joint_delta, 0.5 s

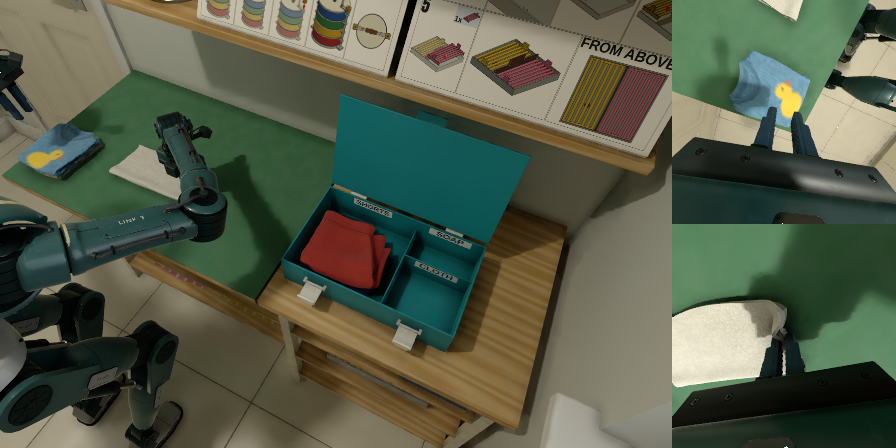R joints 67 30 -82 85 74 -80 54, 495 -116 776, 0 10 -99, 0 -99 -10, 6. L joints 92 67 -87 115 98 -88 -32, 404 268 943, 0 -14 -99, -99 -17 3, 22. Torso joints 347. Base. Camera -23 -805 1679, 52 25 -82, 44 -90 1

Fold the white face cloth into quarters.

R499492498495497501504501 L500500500499500500499500 B500500500
